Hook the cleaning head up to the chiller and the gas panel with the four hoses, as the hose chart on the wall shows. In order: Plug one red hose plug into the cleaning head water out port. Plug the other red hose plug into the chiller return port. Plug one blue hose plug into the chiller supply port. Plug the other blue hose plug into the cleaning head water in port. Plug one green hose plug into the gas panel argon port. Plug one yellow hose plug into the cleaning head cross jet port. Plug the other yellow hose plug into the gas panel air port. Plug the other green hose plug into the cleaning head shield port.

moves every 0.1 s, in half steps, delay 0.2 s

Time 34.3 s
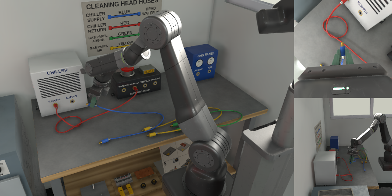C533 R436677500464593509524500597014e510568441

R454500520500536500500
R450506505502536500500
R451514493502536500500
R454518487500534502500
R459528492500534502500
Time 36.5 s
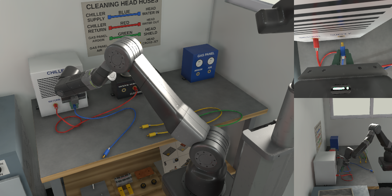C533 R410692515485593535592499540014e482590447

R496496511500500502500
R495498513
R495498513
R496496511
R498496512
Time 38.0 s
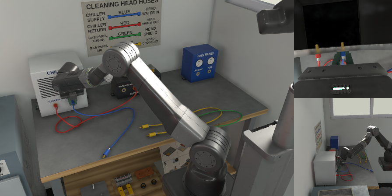C533 R406691523486593533592500540014e479596452

R505498493
hold
hold
R505496497500502500520
R504496499
hold
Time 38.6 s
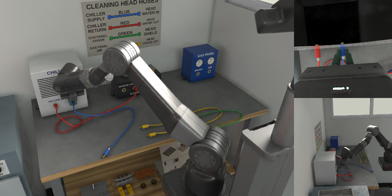C533 R406691523484592535591500540014e480595451

hold
hold
hold
R502500500
hold
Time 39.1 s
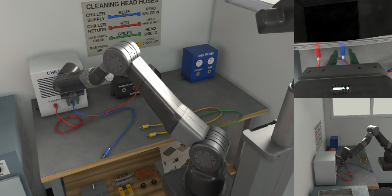C533 R406691523485592535592500540034e480595451

hold
hold
R505484493
R507470487
R512462480
R515462476500498500500
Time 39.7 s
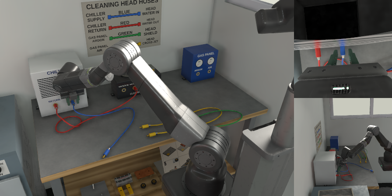C533 R407689522485592535592500540034e480594451

R518464471500486500500
R519468465500474500500
R522476461500466500500
R522484459500462500500
R524488458500460500500
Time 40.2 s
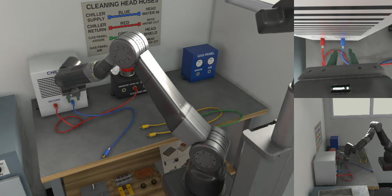C533 R410681514480592533586500552034e487585446

R526490458500460500500
R526494458500462500500
R528496459500462500500
R529496457498460500500
R531496457498460500500
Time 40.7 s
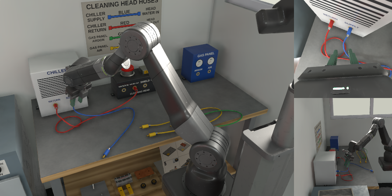C533 R417679503469592524561500579034e496576441

R530498459500462500500
R530498459500462500500
R531500457500460500500
R531498457500460500500
R531500457500462498500
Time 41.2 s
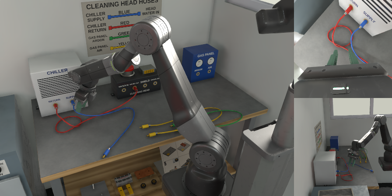C533 R424678492463592511528500596034e503570438

R530500459500462498500
R533500457498460500500
R532500459498460500500
R533502457500460500500
R531502457500462500500
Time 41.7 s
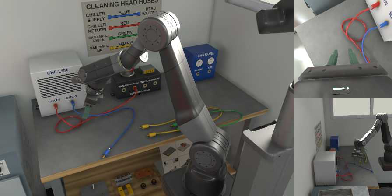C533 R432679481462592497492500600034e510566436

R533502457500462500500
R532504459500460500500
R534506460500460500500
R532506459498462500500
R533508457500462498500
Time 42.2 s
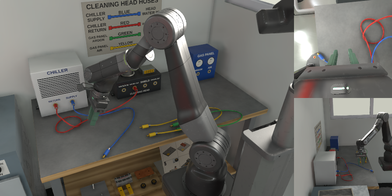C533 R440680469466592484456499590034e514564434

R533510457500460498500
R532510459500460500500
R534512462498462500500
R534514462500462500500
R531516463500462500500
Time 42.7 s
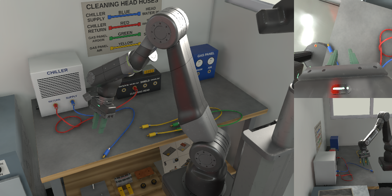C533 R449683458474593473426500568034e515563432

R529518463500466500500
R529520465500470500500
R524516472500478500500
R516512481500486500500
R510506490
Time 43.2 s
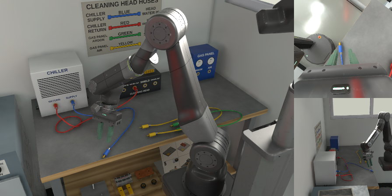C533 R457688449484593466409500541034e514563430

hold
hold
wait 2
R502518498500502500500
R500538498500504498500
R500546498500504498500
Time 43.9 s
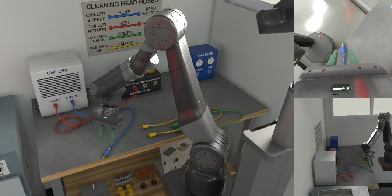C533 R458689447486593465407500537034e514563430

R502542498500504500500
R502536498
R502528500
R502518500
R502508500
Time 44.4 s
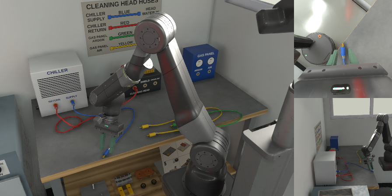C533 R458700446485593466409501540034e506568433

R502502498
hold
R502498500500500500466
R502498500
hold
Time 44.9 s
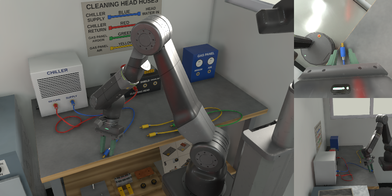C533 R458703446485593466409500540034e504569434

hold
hold
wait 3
R502484500
R501468504500502500500
R497452516500514500500
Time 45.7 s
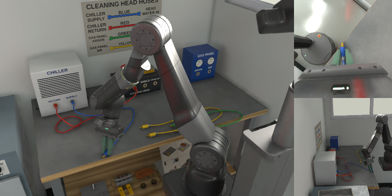C533 R458703446485593466409501540014e504569434

R491442527500526502500
R487442538498534502500
R483448548498538502500
R479458557498538502500
R480466561500538502500
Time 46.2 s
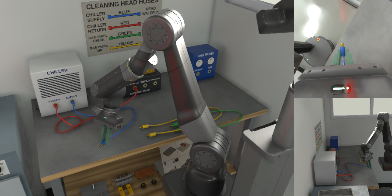C533 R456691452479592468417500555014e513564432

R479472565500538502500
R479476567500538502500
R477482569500538502500
R477484569500538502500
R479486569500540502500
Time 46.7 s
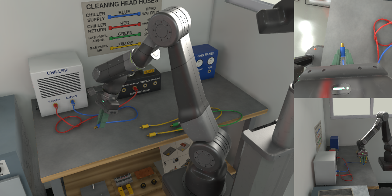C533 R450682469468592476442500581014e517563435

R481488570500540502500
R485488570502538502500
R488490573502538502500
R494490574502538502500
R500492573500538502500
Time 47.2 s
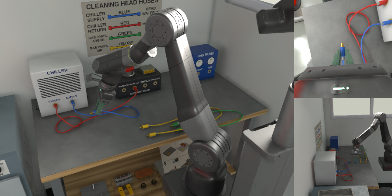C533 R443678488460591489475501597014e515565441

R510492573502538502500
R519494571502538502500
R530496567502538502500
R541500561502538502500
R553502553502538502500
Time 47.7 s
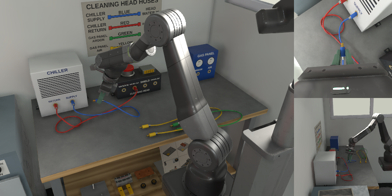C533 R444677508457590504511500599014e515567446

R561504544502538500500
R564506537502540500500
R567508533502540502500
R567510533502538502500
R567514533502538500500
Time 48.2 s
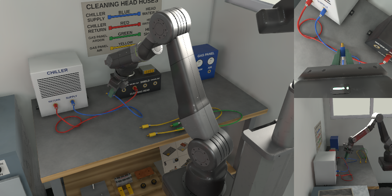C533 R458678523460589520546500589014e519567449

R563520534502538500500
R556526537502538500500
R535538541502538500500
R512546543502538500500
R494538542504534501500
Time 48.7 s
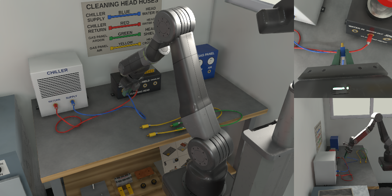C533 R475683532468588534574501567014e522567452

R489524539504528501500
R490510529502520500500
R495502517502514500500
R499500506502508500500
hold
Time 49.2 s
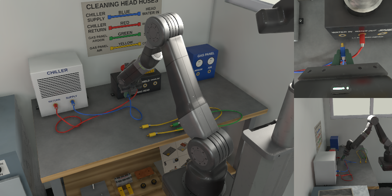C533 R474692543479588543590500543014e514574460

hold
R499496506
R495496513
R495498515498498500500
R495498513
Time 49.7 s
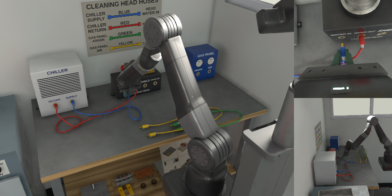C533 R474692545481587545592500540014e514575461

R496498511
R498500510
R498498512
R495498513
R493500515
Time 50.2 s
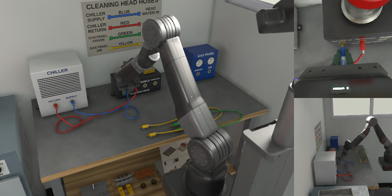C533 R472692548481588544591500540014e513577463

R492500519
R492500519
R492500521
R492500521
hold
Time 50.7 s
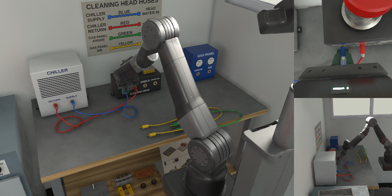C533 R471692551481589543591500540014e512578465

R499500506
R503500496
R503500494
R503498494502500500500
hold
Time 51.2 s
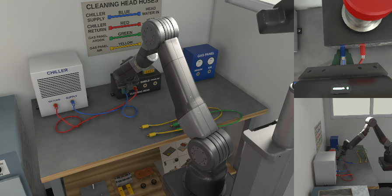C533 R470692552481588543591500540014e512578465

hold
R502498498500500500519
hold
hold
R502498498
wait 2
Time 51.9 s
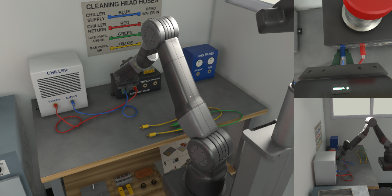C533 R470692552481588544592500540014e512578465

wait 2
R503486494
R507472487
R514458478
R520454469500498500500
R526458462498486500500
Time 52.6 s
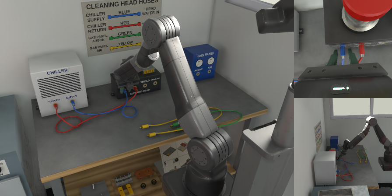C533 R471689551481588544591500540033e513576463

R531468457498474500500
R535476456498468500500
R539486455496466497500
R543492455496466497500
R545494458498464498500
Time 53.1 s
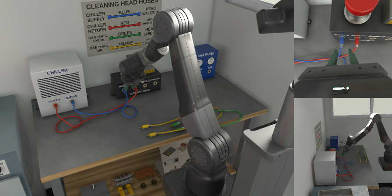C533 R478679541474588540584500555033e523567453

R547496458498464498500
R549496458498464498500
R551498459496464497500
R549500458496464497500
R548502460498464498500
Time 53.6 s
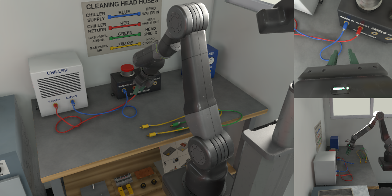C533 R490678529465589528561500579033e533562448

R550502461498464498500
R552502461498466498500
R550502461499466496500
R551504459499464496500
R551506459498464498500
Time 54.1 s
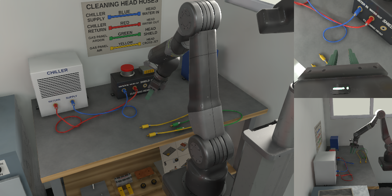C533 R504679519459590514532500595033e541560445

R550508461500464498500
R550510461501464496500
R550512461499466496500
R550514461498466498500
R548518460500464498500
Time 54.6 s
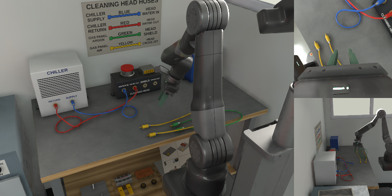C533 R518681508459591500499500600033e546559444

R548520460501466496500
R546522462501468496500
R541524465500472498500
R530522473500480498500
R519514483500486498500
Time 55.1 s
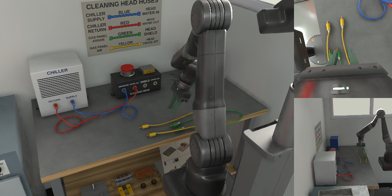C533 R531686498464592488468500595033e549559446

R510506492
R503502496
hold
hold
hold
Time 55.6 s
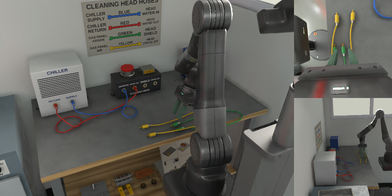C533 R536689494466593484457500590033e549560448

hold
hold
R498500500
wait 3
R500518498500498500495
R500538498
R500546500
R502544500500498498500
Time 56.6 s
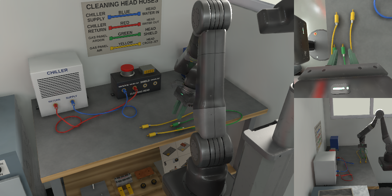C533 R535691494466593484457500590033e549560450

R500538498
R500530498
R500518498
R500508498
R500502498
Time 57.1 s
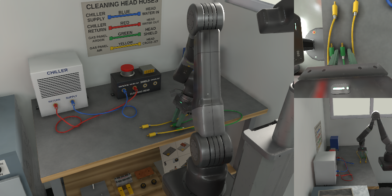C533 R535702494467593483456500590028e547565460

hold
R500500498500500500471
hold
hold
hold
hold
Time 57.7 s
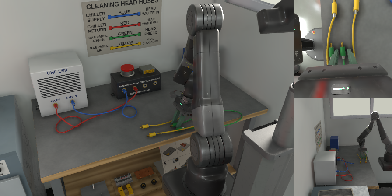C533 R535703494467593483456501590029e547566461

hold
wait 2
R500484500
R498468502500502500500
R496448511500514500500
R493434527500526500500
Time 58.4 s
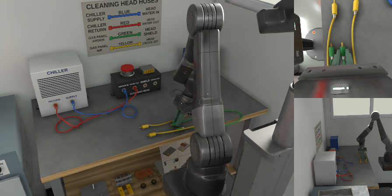C533 R535701495467593483456501590014e547565460

R486428550500532502500
R482434572500532502500
R479446588500532502500
R476458595502532500500
R477470599502532500500
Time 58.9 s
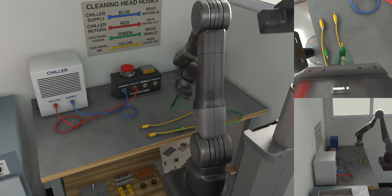C533 R532684508463593492480501598014e549561450

R483478603502532500500
R496484605500532502500
R511486604502532502500
R530488597502532500500
R550492591502534500500
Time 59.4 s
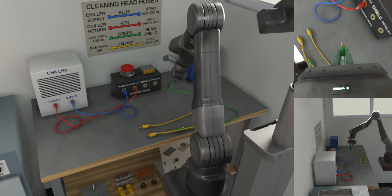C533 R529678536462592503510501600014e548565459

R566496582502534500500
R578500572502532500500
R586504561502532500500
R592506552502532500500
R595506547502532500500
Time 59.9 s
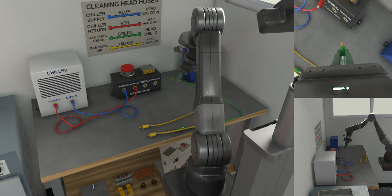C533 R545677559464592515540500592014e552571471

R597508545500532500500
R597510545500532498500
R595512545502532498500
R593516546502532500500
R587524547502534500500
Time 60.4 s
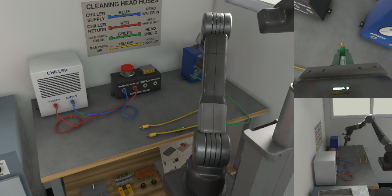C533 R571680573470592525565500576014e563578480

R556538549502534500500
R522546547502532498500
R500538545500530498500
R489524539502526500500
R487512526502520500500
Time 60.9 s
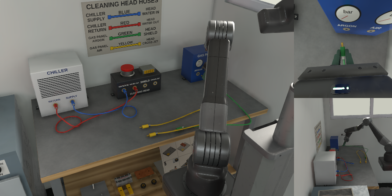C533 R587689586479592534585500553014e570588489

R491504517502514498500
R495498507500508498500
R496498501500502500500
R498498498
hold
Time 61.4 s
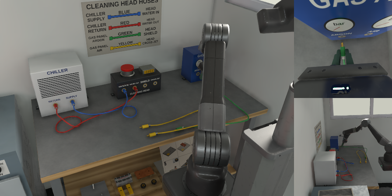C533 R585692592484591537592500540015e567592493

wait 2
R499496496
hold
R499496496
hold
R498498498
hold
